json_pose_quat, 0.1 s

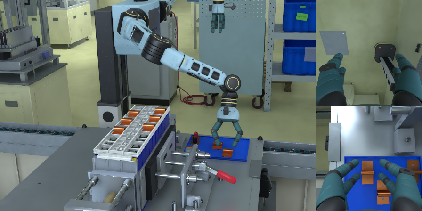R 510 -489 54, 0 -40 -91, -100 0 0, 43, tips 18 -30 131, 19 30 131, -19 30 131, -19 -30 131. L 370 342 337, 0 0 -100, 0 -100 0, 112, tips 19 66 131, 19 -66 131, -19 -66 131, -19 66 131. Base. Camera 666 -2009 734, -25 91 -33, 97 25 -3
{"right": {"position": [0.510, -0.489, 0.054], "rotation": [0.147, 0.691, -0.693, 0.145], "gripper": 0.043, "thumb": [0.018, -0.030, 0.131], "index": [0.019, 0.030, 0.131], "middle": [-0.019, 0.030, 0.131], "ring": [-0.019, -0.030, 0.131]}, "left": {"position": [0.370, 0.342, 0.337], "rotation": [0.000, 1.000, 0.000, -0.001], "gripper": 0.112, "thumb": [0.019, 0.066, 0.131], "index": [0.019, -0.066, 0.131], "middle": [-0.019, -0.066, 0.131], "ring": [-0.019, 0.066, 0.131]}, "base": [0.000, 0.000, 0.000]}

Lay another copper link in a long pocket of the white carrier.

{"right": {"position": [0.514, -0.491, 0.049]}, "left": {"position": [0.371, 0.342, 0.337], "rotation": [0.000, 1.000, 0.001, 0.000]}}
